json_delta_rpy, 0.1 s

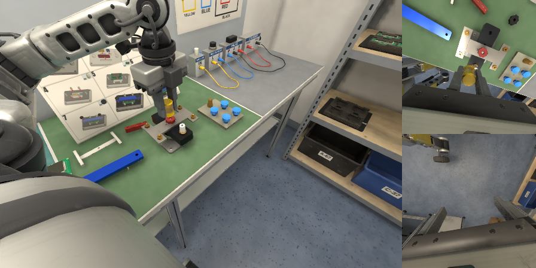R 351 -370 206, 0 0 -100, 97 24 0, 110. L 335 320 158, 0 0 -100, 100 -2 0, 27. Base. Head 36 46. Camera 105 48 425, 56 41 -72, 59 -80 0

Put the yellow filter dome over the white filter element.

{"left": {"position": {"x": 5.6, "y": -5.1, "z": -11.6}, "rotation": {"roll": -0.2, "pitch": 0.0, "yaw": 2.9}, "grip": 0.00}}
